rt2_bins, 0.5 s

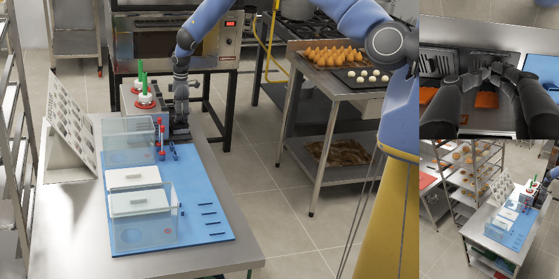R 100 -992 81, 1 0 -100, 67 74 1, 3, tips 0 -12 176, 15 14 178, -15 13 178. Base. Camera 1535 -42 1000, -75 -42 -51, -51 86 6

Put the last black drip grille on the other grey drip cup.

0 128 128 123 128 128 128 255 128 128 129 128 127 128 128 128 128 128 128 128
